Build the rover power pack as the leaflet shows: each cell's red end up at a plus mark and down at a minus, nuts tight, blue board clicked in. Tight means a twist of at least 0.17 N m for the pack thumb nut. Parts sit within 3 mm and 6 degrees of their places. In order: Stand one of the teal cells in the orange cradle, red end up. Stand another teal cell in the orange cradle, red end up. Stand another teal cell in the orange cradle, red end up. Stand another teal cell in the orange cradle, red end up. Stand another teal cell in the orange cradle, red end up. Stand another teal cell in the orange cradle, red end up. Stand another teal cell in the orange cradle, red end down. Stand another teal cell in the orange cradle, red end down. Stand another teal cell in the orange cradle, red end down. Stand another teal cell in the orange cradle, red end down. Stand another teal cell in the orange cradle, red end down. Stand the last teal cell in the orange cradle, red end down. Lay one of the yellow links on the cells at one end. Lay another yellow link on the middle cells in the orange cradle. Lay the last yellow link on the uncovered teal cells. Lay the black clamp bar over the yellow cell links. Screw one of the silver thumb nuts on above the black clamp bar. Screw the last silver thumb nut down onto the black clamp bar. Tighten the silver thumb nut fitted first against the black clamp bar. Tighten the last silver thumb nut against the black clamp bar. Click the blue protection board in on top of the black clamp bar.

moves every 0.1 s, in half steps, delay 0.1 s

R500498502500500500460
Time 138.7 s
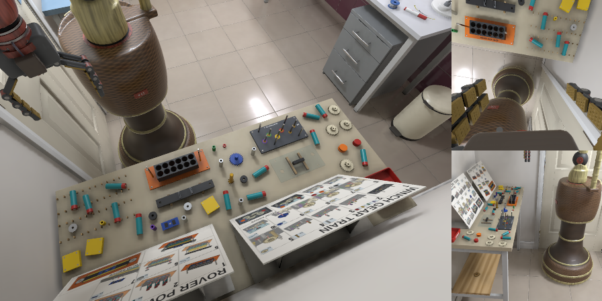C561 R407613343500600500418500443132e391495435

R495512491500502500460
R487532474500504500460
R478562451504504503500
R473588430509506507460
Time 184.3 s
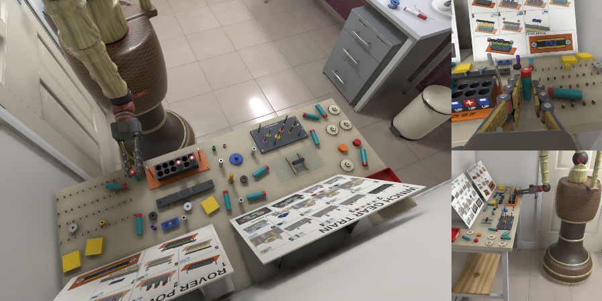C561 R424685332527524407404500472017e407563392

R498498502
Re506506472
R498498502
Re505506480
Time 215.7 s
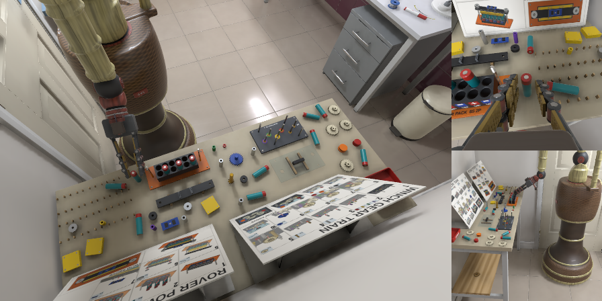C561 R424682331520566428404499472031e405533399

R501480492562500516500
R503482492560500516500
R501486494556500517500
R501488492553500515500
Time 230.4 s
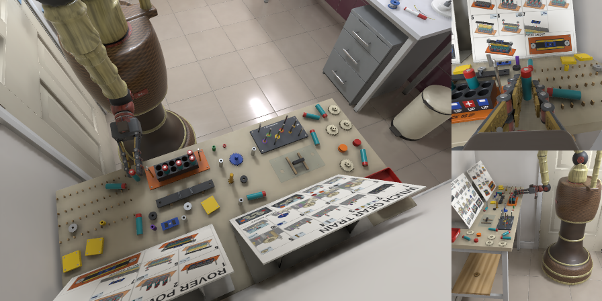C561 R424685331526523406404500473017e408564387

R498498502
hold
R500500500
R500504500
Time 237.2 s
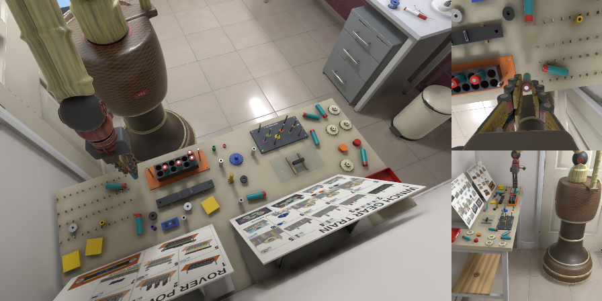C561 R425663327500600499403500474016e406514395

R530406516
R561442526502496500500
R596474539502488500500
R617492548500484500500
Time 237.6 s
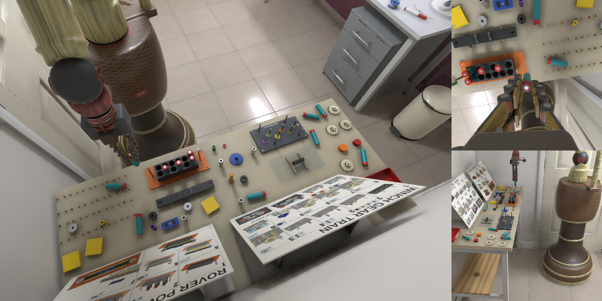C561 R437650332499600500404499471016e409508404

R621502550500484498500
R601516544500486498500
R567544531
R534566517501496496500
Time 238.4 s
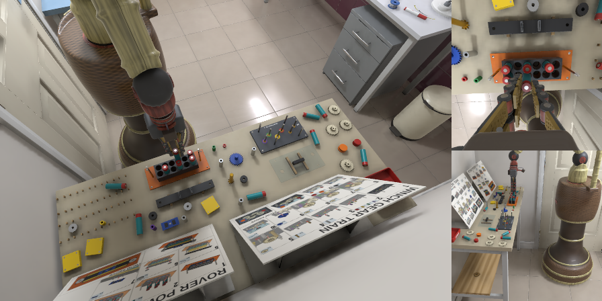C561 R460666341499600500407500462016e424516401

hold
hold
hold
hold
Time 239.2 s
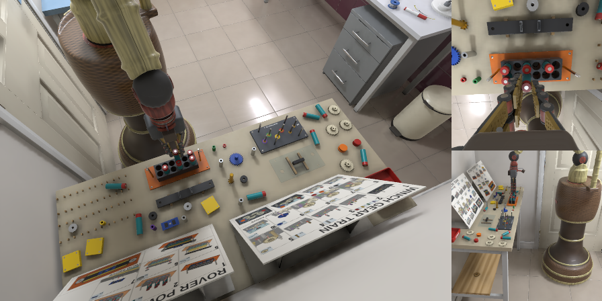C561 R460666341500600500407500462016e424517400

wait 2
R497500504
R497502504
R496504503
R498504502
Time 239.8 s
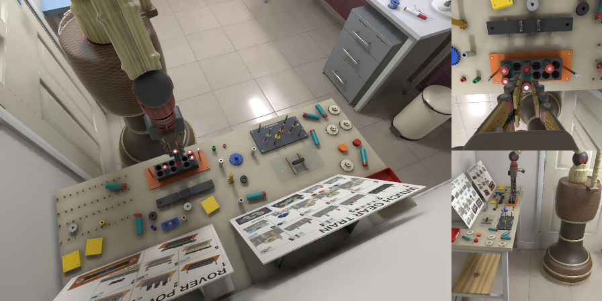C561 R460667341500600500407500462016e424517400

R498506502
R498506502
R498506502
R498506502
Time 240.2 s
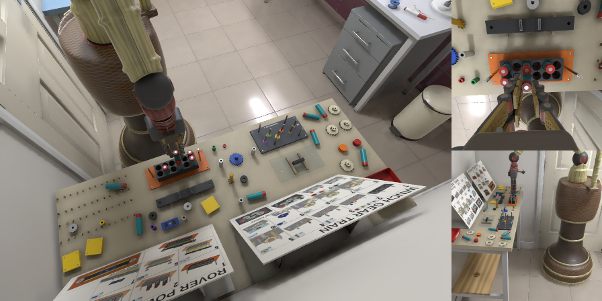C561 R460669342500600500407500462016e424518399

R498506502
R498506502
R498506502
R498506502500500498510
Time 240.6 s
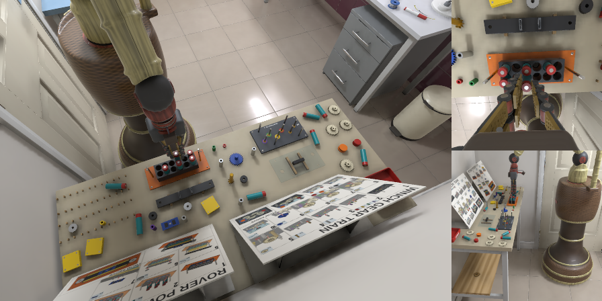C561 R460671342500600500407500462016e425519398

R498504502500500498507
hold
hold
hold
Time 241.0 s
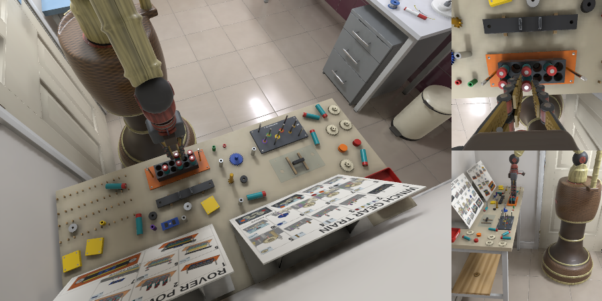C561 R459672342500600500407500462019e425519398

R498496500
hold
hold
hold
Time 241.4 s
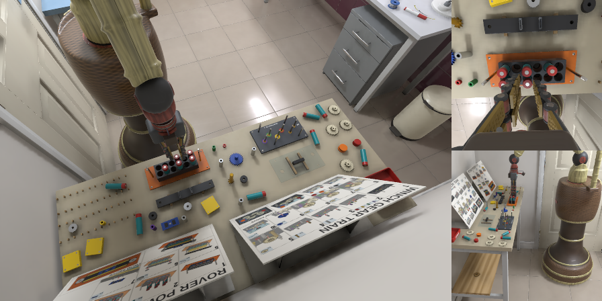C561 R460672342500600500407500462023e425519398

hold
hold
R497496504
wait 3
R498474498
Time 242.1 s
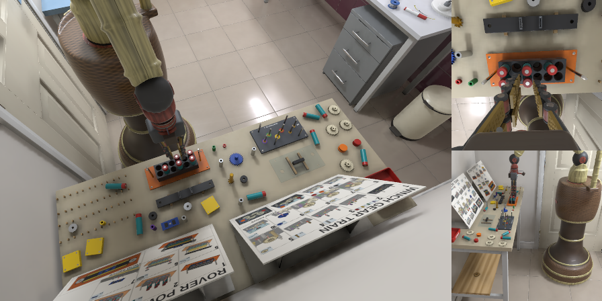C561 R459672342500600500407500462023e425519398

R499454496500496502504
R502448484499474506500
R505460476499448510500
R509474465500424514500
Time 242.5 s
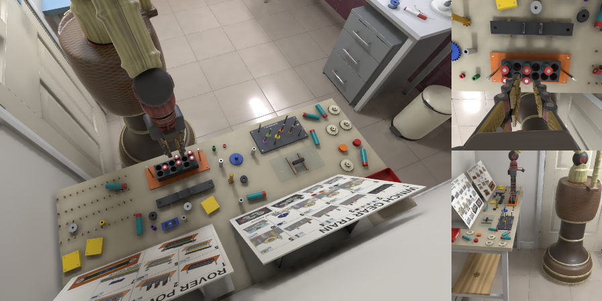C561 R460664340498600499413498451023e424516400

R509486459502410516500
R509494459506404517500
R509496461508406519500
R509496461510408519500
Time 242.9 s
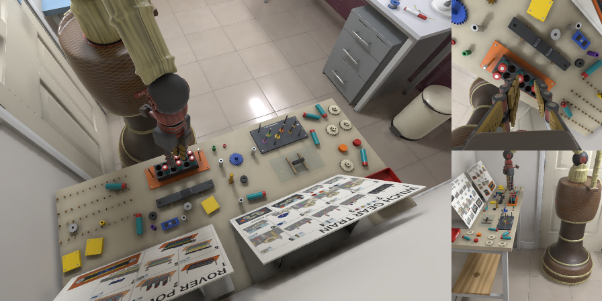C561 R462662331487599498460493409027e428519398

R511496459510414517500
R511496463510430513500
R506498471509450511500
R502496482503474506500
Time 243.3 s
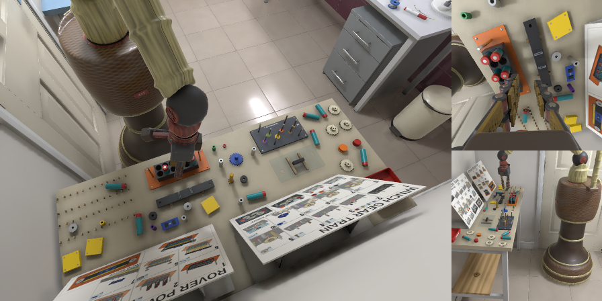C561 R465662324478597496516499401027e433525394

R499496494
hold
hold
hold
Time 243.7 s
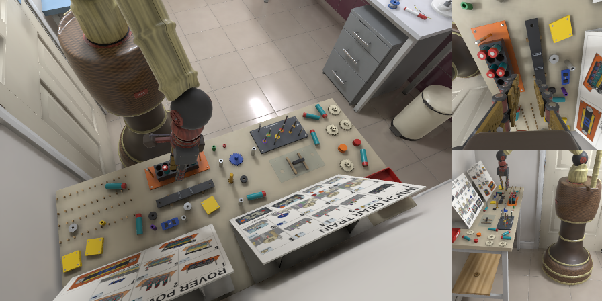C561 R465662322476597494523500403027e435526393

B503504500
B509511500
R502498500500498500500 B516520500
B522527500
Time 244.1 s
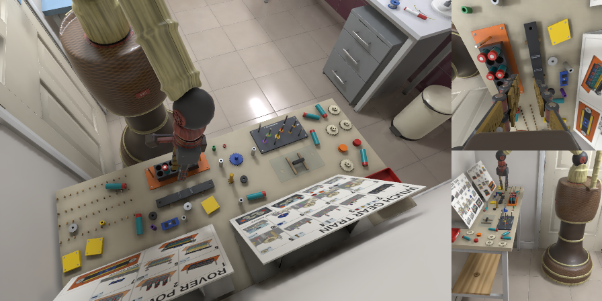C561 R470662321477597495523500403027e440527392

B527533500
B530538501
B533542501
B535544501
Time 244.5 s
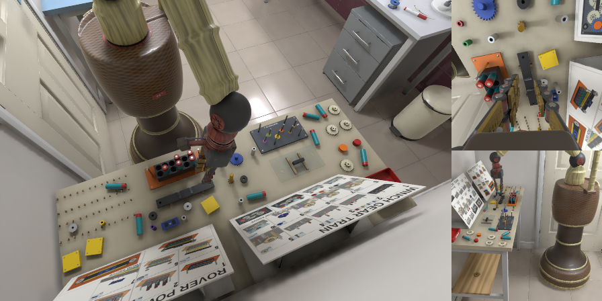C561 R487662320476597494524500403027e454527391

B536545500
R498496502 B535543500
B532540500
B528535501
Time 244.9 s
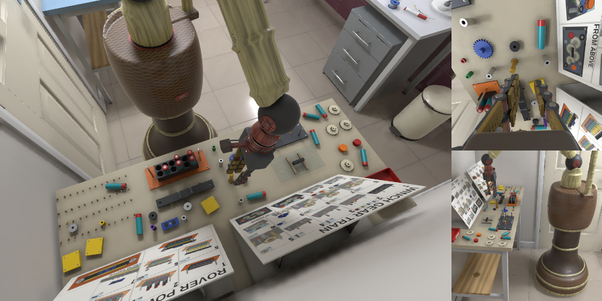C561 R511662319476597494524500403027e477527390

B523529501
B517522500
B511514500
hold
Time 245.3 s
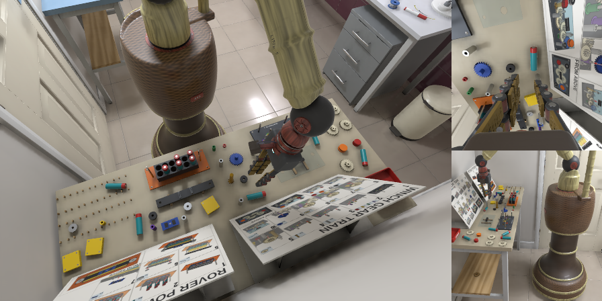C561 R525662318476597494524500403027e493526389

hold
hold
hold
hold
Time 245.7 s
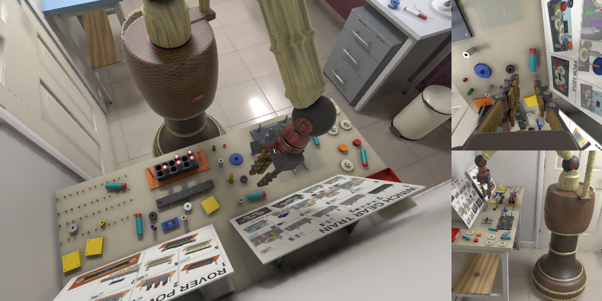C561 R525662318476597494524500403027e495526389

R504518484
R506538472
R503554474500502500500
R502554486
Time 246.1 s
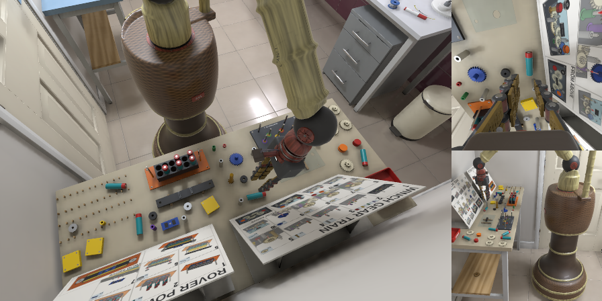C561 R527669314476597495523501403027e497533384

R498534498
hold
hold
hold
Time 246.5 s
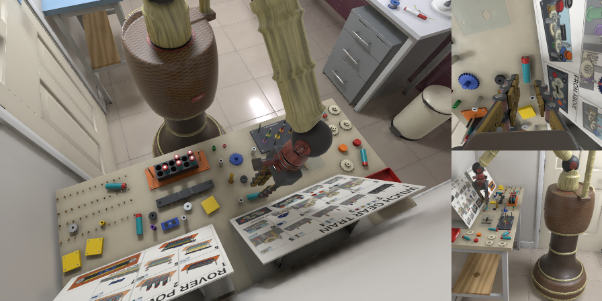C561 R527674313476597495523500403027e498536382

R496530499
R496560499500498498500
R494576501
R498562500
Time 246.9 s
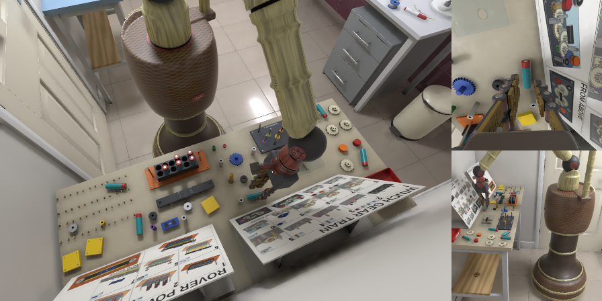C561 R527682313477597495524500403027e499539380

R498536502
R498508502
hold
R496496501500500500473
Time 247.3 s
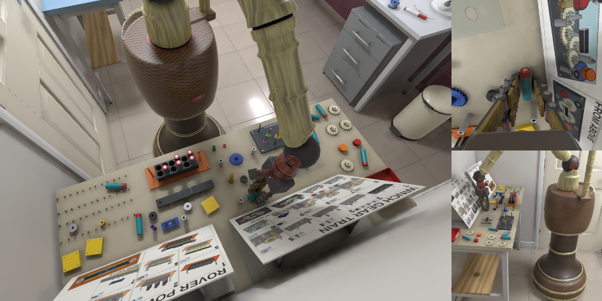C561 R526689313477597494524500403027e501544378

hold
hold
hold
hold
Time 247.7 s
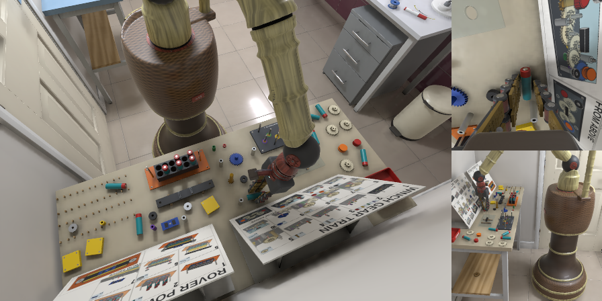C561 R526689313477597495524500403019e501545378

hold
hold
hold
hold
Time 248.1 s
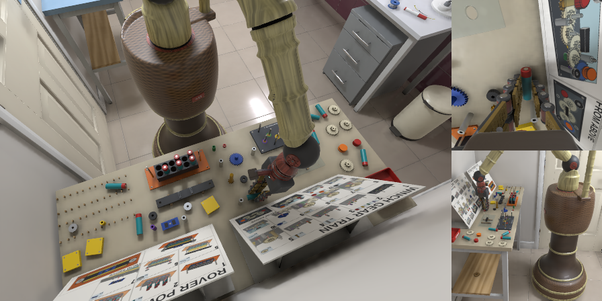C561 R526689313477597495524500403017e501544378

hold
R498474502
R498446502
R498408500499504496500
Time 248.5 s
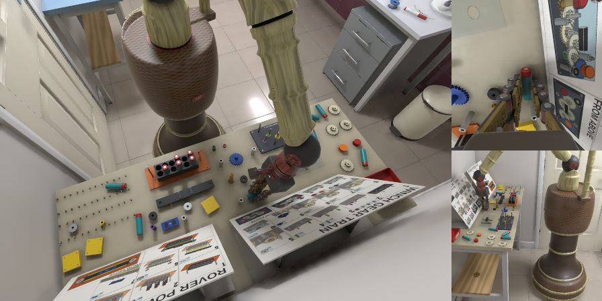C561 R526686313477597494524500403017e501544378

R494388503499512492500
R479386503500518488500
R459406507500524486500
R428440511500534482500
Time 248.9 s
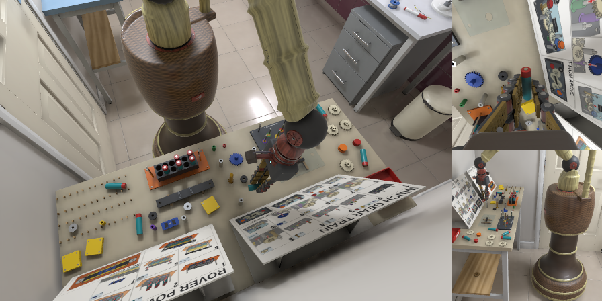C561 R524665314483598494515497401017e494530385

R403466516499544478500
R385486519497550475500
R378490520493554473500
R384496525481554475500
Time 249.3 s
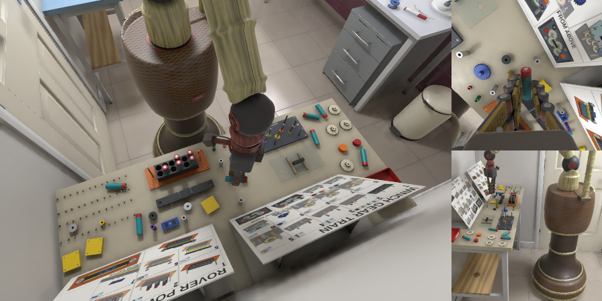C561 R501659317500600495477495403017e473515392

R392496524466552479500
R400496527458552482500
R404496528456552480500
R404500526456552478500
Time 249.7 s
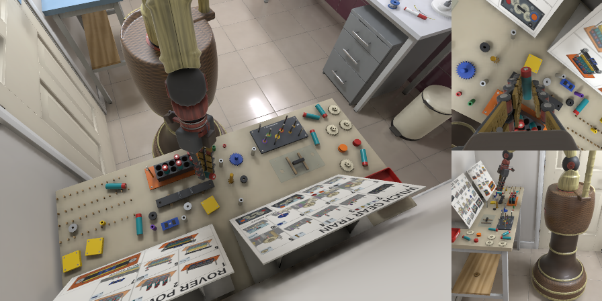C561 R479658322509594466441478423017e459507404

R404502524457552476500
R409500520459546476500
R415500515462540479500
R426500492466536481500
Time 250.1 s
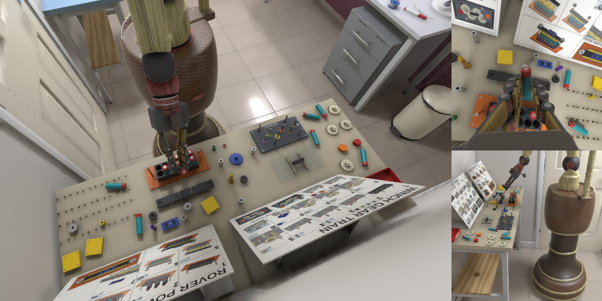C561 R461659326507578438415472455017e452508409

R433500469468534484500
R423500454466536481500
R411502456460538479500
R413500472462534481500
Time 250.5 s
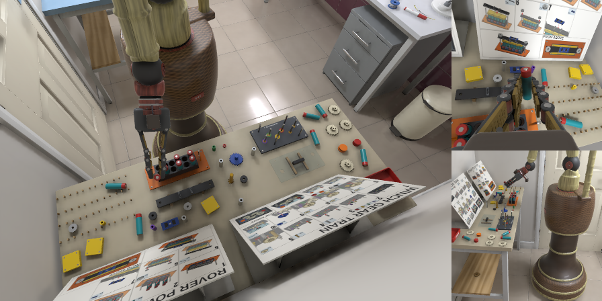C561 R447659319500563422405476480017e448513403

R422502498466530483500
R426508525468528484500
R429524547468528486500
R447550554468522486500
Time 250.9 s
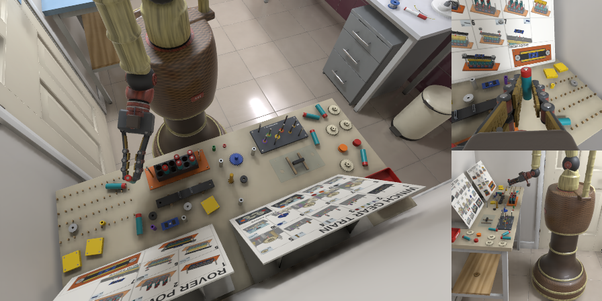C561 R429661320489544411401487506017e440525395

R471574553470516486500
R492580547473510488500
R507572539481506491500
R511564528490502497500
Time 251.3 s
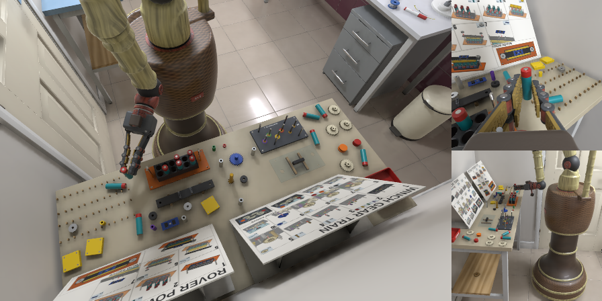C561 R423677331482525405402499519017e433556381

R506556517
R501534508
hold
hold
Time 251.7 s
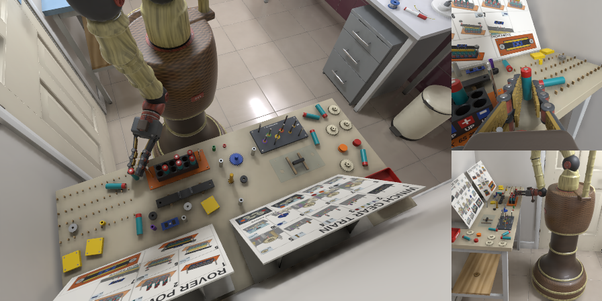C561 R424685333482524405402500519017e433566379

hold
hold
hold
R504498501
hold
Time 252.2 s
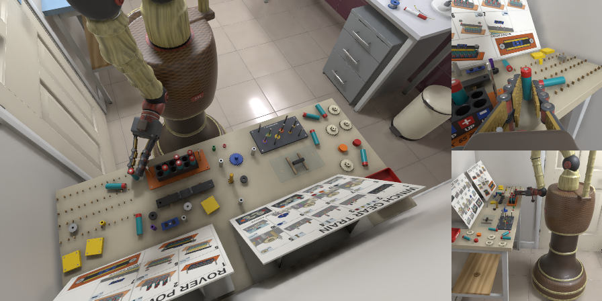C561 R424685333482525405402500519017e433566379

R504496503
hold
hold
hold
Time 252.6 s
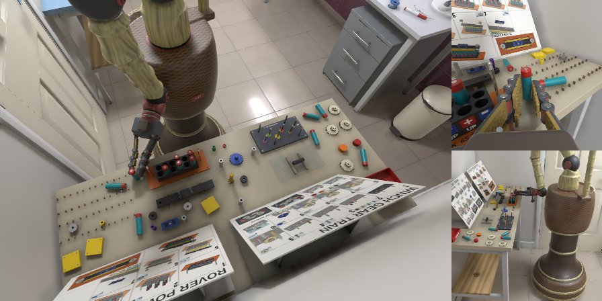C561 R425685333482525405402500519017e434566378

R500498502
R500502502
R500506502
R500506502
R500506502
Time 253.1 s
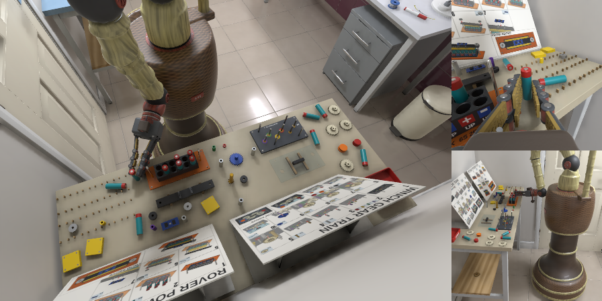C561 R425686333482524405402500519017e434567378

R502496502
hold
hold
hold
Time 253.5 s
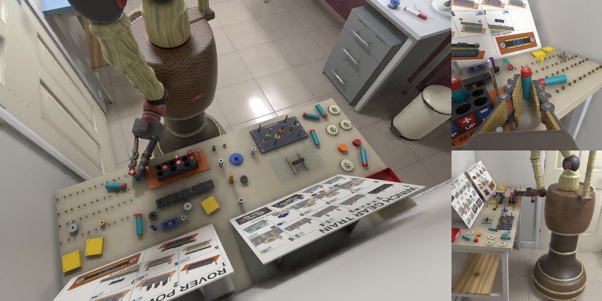C561 R425686333482525405402500519017e434567378

R499496504
hold
R501496504498500500514
R502496502
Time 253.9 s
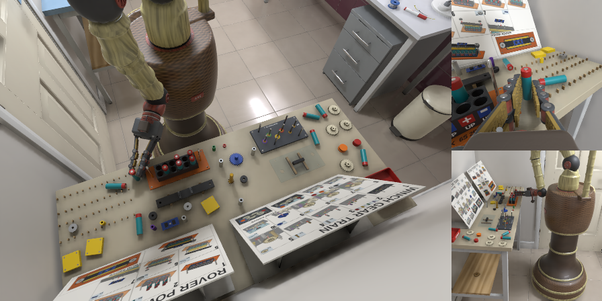C561 R425686333482524405402500519017e434567378

hold
hold
hold
hold
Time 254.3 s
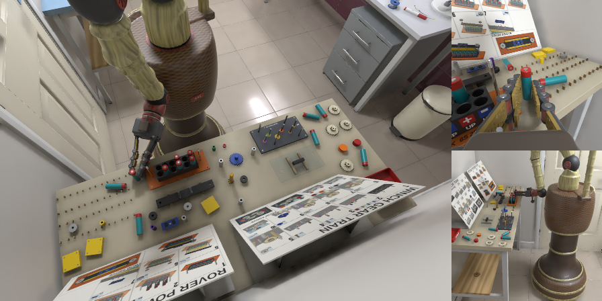C561 R425686333482524405402500519024e434567378

hold
hold
R500496502506500499500
R500490500519500496500
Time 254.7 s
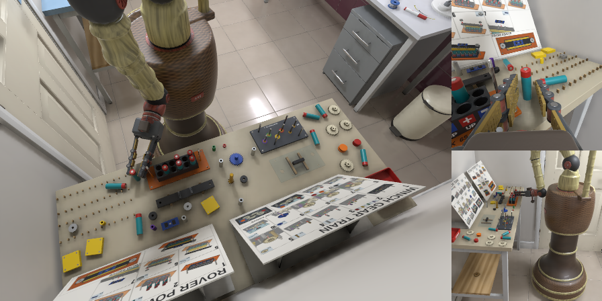C561 R425686333482525405402500519031e434566378

R500482500533500494500
R500478500543498492500
R500478500552498491500
R498478498558500489500
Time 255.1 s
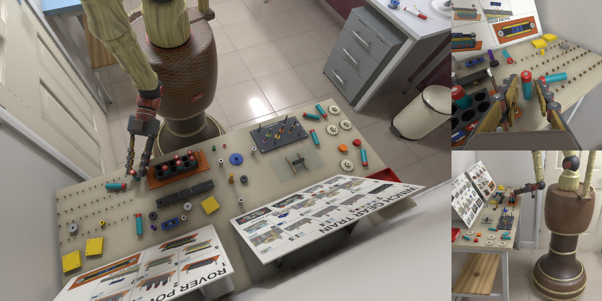C561 R425683332484547413402500518031e434550382

R501478496562500488500
R501478496564500488500
R499478496564500488500
R499482494562500488500
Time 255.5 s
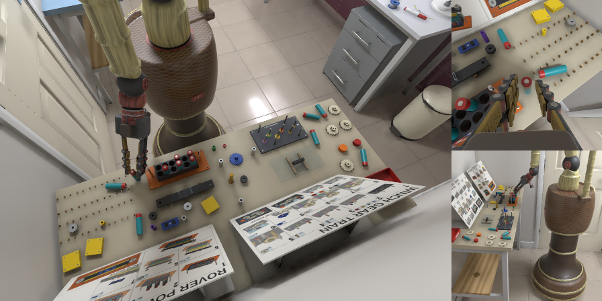C561 R425680331489580441402500518031e436524393

R497484494558500489500
R497488494556500491500
R499490494552500491500
R501492494546500490500
